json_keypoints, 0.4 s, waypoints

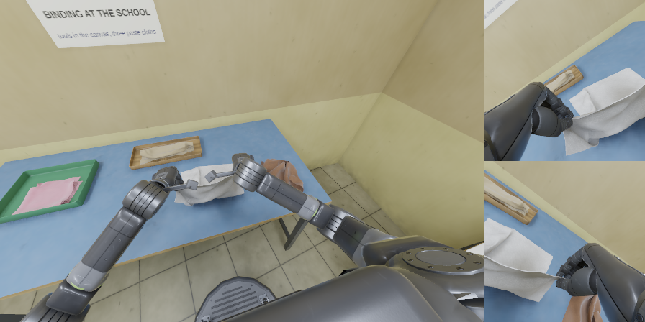R 466 -120 174, 21 -3 -98, 97 -14 22, 0, tips 15 39 125, 21 53 126, 4 52 127, -12 47 121, -27 49 110. L 469 99 175, 24 -11 -96, -97 0 -24, 0, tips 15 -39 125, 23 -48 125, 4 -49 126, -12 -47 121, -27 -49 109. Base. Camera 69 -22 674, 66 -19 -72, -27 -96 0
{"right": {"points": [440.6, -116.5, 291.1, 456.5, -118.5, 171.7, 475.8, -121.3, 176.0], "thumb": [14.5, 39.1, 125.5], "index": [21.1, 52.6, 125.7], "middle": [4.0, 52.1, 127.2], "ring": [-12.3, 46.8, 121.2], "little": [-27.1, 48.9, 109.6]}, "left": {"points": [439.5, 111.4, 290.6, 458.8, 98.8, 172.4, 478.2, 98.7, 177.3], "thumb": [15.0, -38.7, 124.9], "index": [22.5, -48.1, 124.9], "middle": [4.0, -48.9, 125.6], "ring": [-12.3, -47.0, 121.5], "little": [-27.3, -48.6, 108.8]}, "base": [0.0, 0.0, 0.000]}

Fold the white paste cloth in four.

{"right": {"points": [477.8, -117.0, 290.1, 497.8, -119.9, 171.4, 517.0, -122.7, 176.4], "thumb": [16.6, 58.3, 118.8], "index": [20.5, 43.8, 122.5], "middle": [4.7, 43.7, 123.3], "ring": [-12.2, 47.5, 122.0], "little": [-27.0, 48.9, 109.6]}, "left": {"points": [485.2, 107.6, 289.2, 509.8, 94.6, 172.0, 528.9, 94.6, 177.7], "thumb": [16.6, -56.4, 118.5], "index": [20.3, -39.1, 121.3], "middle": [4.8, -44.8, 123.0], "ring": [-12.4, -46.9, 121.5], "little": [-27.1, -48.5, 108.7]}, "base": [-0.1, 0.0, 0.000]}
